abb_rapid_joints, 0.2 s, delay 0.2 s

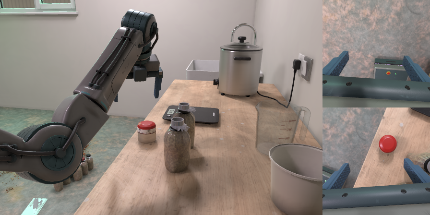R joints 55 35 69 39 -110 -36, 716 -526 178, 32 17 -93, 47 -88 0, 110. L joints 48 0 68 0 -116 0, 725 239 22, 0 0 -100, 0 -100 0, 110. Torso joints 734. Camera 8 -755 396, 92 20 -33, 21 -98 0
T_ROB_R: MoveAbsJ [54.8,34.9,68.9,39.1,-109.6,-35.7], vmax, fine, tool0;
T_ROB_R: g_MoveTo 109.5;
T_ROB_L: MoveAbsJ [48.0,0.0,67.9,-0.1,-115.7,0.0], vmax, fine, tool0;
T_ROB_L: g_MoveTo 110.0;
Set_torso [734.1];

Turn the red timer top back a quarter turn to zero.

T_ROB_R: MoveAbsJ [54.3,35.8,71.4,40.6,-111.4,-34.3], vmax, fine, tool0;
T_ROB_R: g_MoveTo 110.0;
T_ROB_L: MoveAbsJ [48.0,0.0,67.8,-0.1,-115.6,0.0], vmax, fine, tool0;
